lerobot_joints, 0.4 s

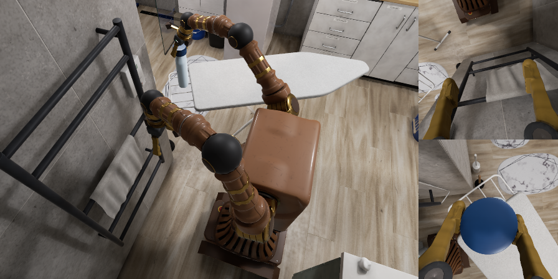R joints 139 16 -20 65 4 -48 -6, 604 -494 1142, 36 -14 -92, -37 -93 0, 70. L joints 162 -4 27 90 -6 -71 29, 427 62 1213, 0 0 -100, 0 100 0, 100. Torso joints 431. Camera 104 487 2017, 18 -50 -85, -94 -33 0
{"right_j1.pos": 138.9, "right_j2.pos": 15.9, "right_j3.pos": -20.0, "right_j4.pos": 65.3, "right_j5.pos": 4.5, "right_j6.pos": -47.9, "right_j7.pos": -5.6, "right_grip.pos": 70, "left_j1.pos": 161.7, "left_j2.pos": -4.3, "left_j3.pos": 27.4, "left_j4.pos": 90.2, "left_j5.pos": -5.5, "left_j6.pos": -70.9, "left_j7.pos": 29.1, "left_grip.pos": 100, "t1.pos": 430.6}

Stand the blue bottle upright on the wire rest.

{"right_j1.pos": 134.0, "right_j2.pos": 18.7, "right_j3.pos": -15.6, "right_j4.pos": 63.3, "right_j5.pos": 4.1, "right_j6.pos": -44.2, "right_j7.pos": -12.2, "right_grip.pos": 60, "left_j1.pos": 161.9, "left_j2.pos": -4.2, "left_j3.pos": 27.4, "left_j4.pos": 90.5, "left_j5.pos": -5.6, "left_j6.pos": -70.8, "left_j7.pos": 29.1, "left_grip.pos": 100, "t1.pos": 430.8}
